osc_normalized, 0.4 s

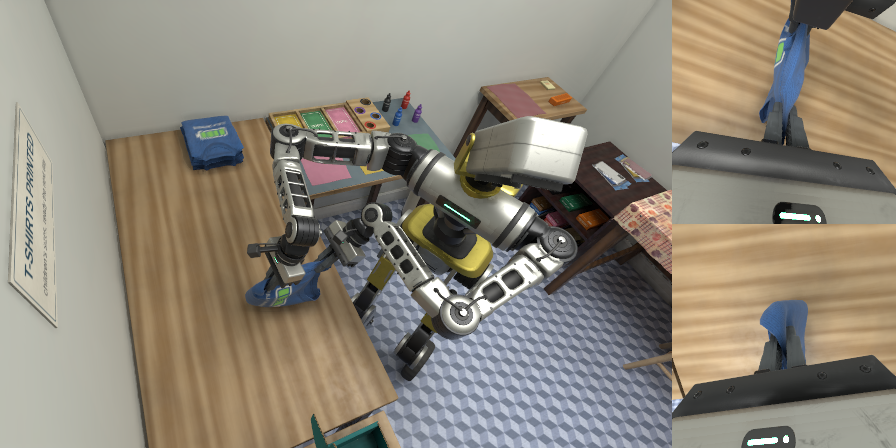R 499 -255 163, 28 -18 -94, -38 -92 6, 8. L 375 -202 160, 57 -29 -77, -39 -92 6, 7. Base. Camera 844 75 1028, -55 -30 -78, -63 77 15

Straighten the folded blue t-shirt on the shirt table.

[-0.019, -0.047, 0.204, 0.093, -0.037, 0.002, 0.92, -0.017, -0.051, 0.205, 0.093, -0.037, 0.001, 0.89, 0.000, 0.000, 0.000]
